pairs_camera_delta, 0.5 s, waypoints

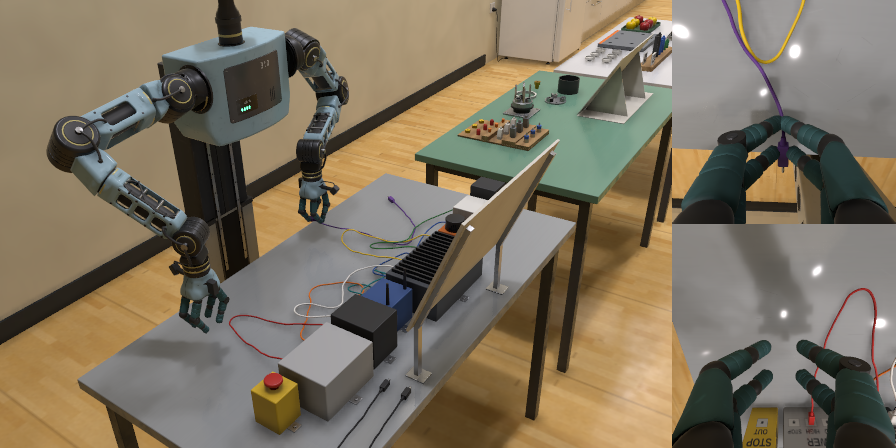R -296 219 1539, 6 87 49, 60 -42 68, 25, tips 18 -21 131, 19 21 131, -19 21 131, -19 -21 131. L -62 -19 2045, 6 87 49, -57 43 -70, 0, tips 19 2 130, 19 -7 132, -19 -12 130, -19 10 130. Base. Camera 1051, -6 -87 -49

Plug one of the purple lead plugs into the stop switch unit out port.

R: position x=-1 y=+1 z=+0 rotation rx=+0.1 ry=+0.0 rz=+0.0 grip=-1 index index_x=+0 index_y=-1 index_z=+0 middle middle_x=+0 middle_y=+0 middle_z=+0 ring ring_x=+0 ring_y=+0 ring_z=+0 | L: position x=-32 y=+65 z=-120 rotation rx=-1.0 ry=-13.3 rz=-7.6 grip=+1 thumb thumb_x=+0 thumb_y=-29 thumb_z=-22 index index_x=+0 index_y=+44 index_z=-39 middle middle_x=+0 middle_y=+40 middle_z=-32 ring ring_x=+0 ring_y=-40 ring_z=-32 | base forward=+0 left=+0 turn_left=+0.0
